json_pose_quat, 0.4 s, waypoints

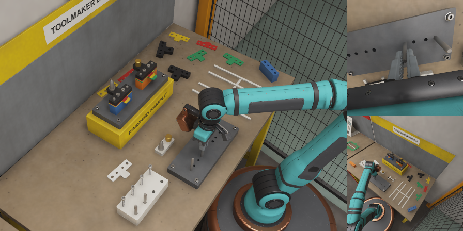R 347 144 92, 0 -1 -100, 14 99 -1, 9. Camera 147 1043 1292, 22 -62 -76, -91 -41 7
{"arm": {"position": [0.347, 0.144, 0.092], "rotation": [0.001, 0.069, 0.998, -0.003], "gripper": 0.009}}

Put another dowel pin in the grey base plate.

{"arm": {"position": [0.347, 0.145, 0.084], "rotation": [0.000, 0.069, 0.998, -0.001], "gripper": 0.000}}
